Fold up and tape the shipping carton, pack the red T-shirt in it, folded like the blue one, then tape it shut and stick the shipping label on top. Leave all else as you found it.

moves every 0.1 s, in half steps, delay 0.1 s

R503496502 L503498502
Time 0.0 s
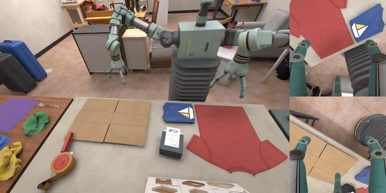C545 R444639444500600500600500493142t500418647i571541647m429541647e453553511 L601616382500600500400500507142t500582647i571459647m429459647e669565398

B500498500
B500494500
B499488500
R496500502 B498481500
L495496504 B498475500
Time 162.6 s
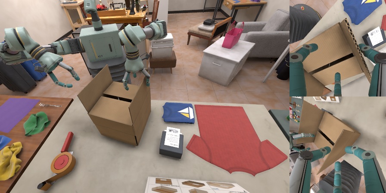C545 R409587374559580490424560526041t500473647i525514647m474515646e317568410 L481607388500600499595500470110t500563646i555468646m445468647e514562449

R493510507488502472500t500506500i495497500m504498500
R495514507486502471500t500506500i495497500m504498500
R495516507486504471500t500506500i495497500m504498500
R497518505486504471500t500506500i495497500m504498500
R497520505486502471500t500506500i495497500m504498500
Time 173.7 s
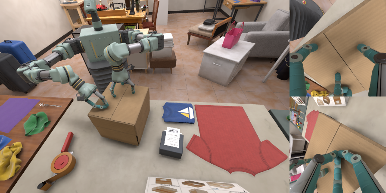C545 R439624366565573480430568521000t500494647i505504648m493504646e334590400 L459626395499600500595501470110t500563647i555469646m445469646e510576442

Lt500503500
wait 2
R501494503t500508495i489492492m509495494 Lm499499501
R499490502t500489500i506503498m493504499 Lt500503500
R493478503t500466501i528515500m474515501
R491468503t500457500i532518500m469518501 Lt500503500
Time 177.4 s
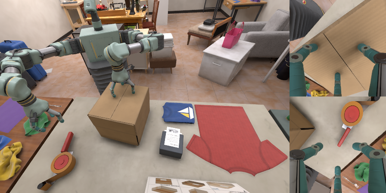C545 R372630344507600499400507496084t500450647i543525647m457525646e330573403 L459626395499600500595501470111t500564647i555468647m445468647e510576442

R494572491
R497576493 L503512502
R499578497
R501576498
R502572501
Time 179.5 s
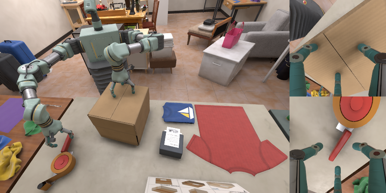C545 R369665341501600500400501494084t500450647i543525647m457525646e334591400 L458626395499600500595501470111t500564646i555468647m445468647e510576442

R501510503 Lm500501500
R501512503 Li501501500
R501512503
R501512503
R501512503 Lt500498501
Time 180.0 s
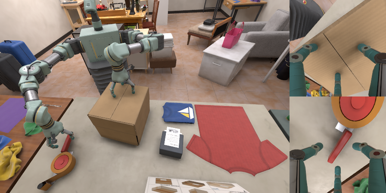C545 R369668341499600500400499494084t500450647i543525647m457525646e335593400 L458626395499600500595501470111t500564646i555468647m445468647e510576442

R501512503
R501512503 Li500501500
R501512503
R501512503
R501512503 Lm501502501
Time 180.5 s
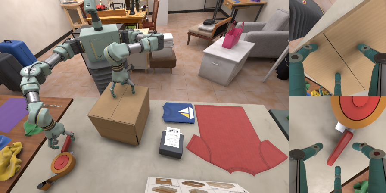C545 R369671341499600500400499494084t500450647i543525647m457525646e335595399 L458626395499600500595501470111t500564647i555468646m445468647e510576442

R501512503 Lm501502500
R502512504 Li500502500
R502512504
R502510504
R502510501
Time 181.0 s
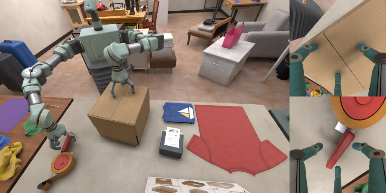C545 R369674341499600500400499494084t500450647i543525647m457525646e335597399 L458626395499600500595501470111t500564647i555468646m445468646e510576442

R503510502
R503512502
R505512503
R505512503
R505512503 Li499502501m502502501
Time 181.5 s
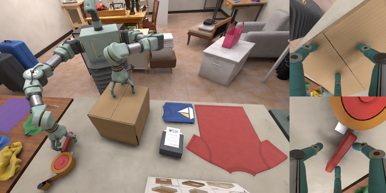C545 R369677341499600500400499494084t500450647i543525647m457525646e336599399 L458626395499600500595501470111t500564647i555468646m445468646e510576442

R506510502
R508510503
hold
hold
hold
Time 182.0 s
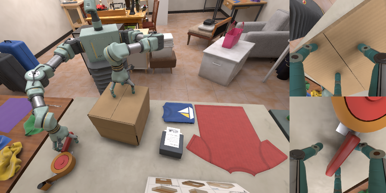C545 R370680341499600500400499494084t500450647i544525647m457525646e337601399 L458626395499600500595501470111t500564647i555468647m445468647e510576442

Lt500497500m502501501
hold
R503498502
hold
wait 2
Rt500516500
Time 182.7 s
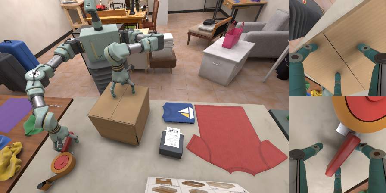C545 R370680341499600500400499494084t500450647i543525647m457525646e337601399 L459626395499600500595501470111t500563646i555468647m445468647e510576442

Rt500512503 Li498502501
Rt500519499
Rt500523495 Lm502502500
Rt500524493
Rt500521494
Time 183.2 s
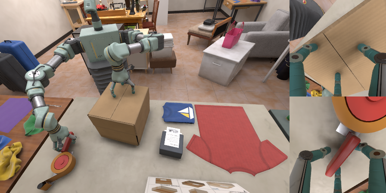C545 R370680341499600500400499494064t500481644i543525647m457525646e337601399 L459626395499600500595501470111t500564646i555468647m445468647e510576442

Rt500518494
Rt500517493
Rt500516494 Lm503502501
Rt500515495
Rt500515495 Lt500497501
